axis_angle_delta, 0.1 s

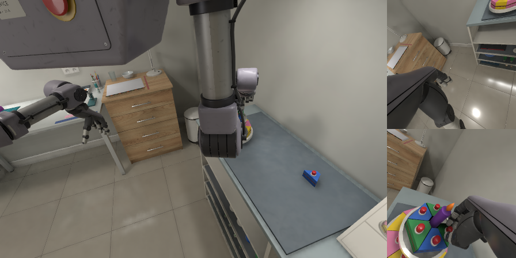R 432 -280 161, 6 0 -100, 100 4 6, 13, tips 14 33 124, 22 61 125, 5 61 125, -12 43 56, -28 40 50. L 167 305 173, -33 4 -94, -94 5 34, 96, tips 15 12 123, 26 -105 124, 5 -106 125, -16 -106 122, -40 -102 103. Base. Camera -325 -279 604, 78 24 -58, 22 -97 -11

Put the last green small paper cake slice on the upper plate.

right position: 0.0 0.0 0.0; gripper: 1.6; thumb: 0.0 -0.2 0.0; index: 0.0 0.2 0.0; middle: 0.0 0.2 0.0; ring: 0.0 -0.1 0.2; little: 0.0 0.0 0.2
base: 0.0 0.0 0.0
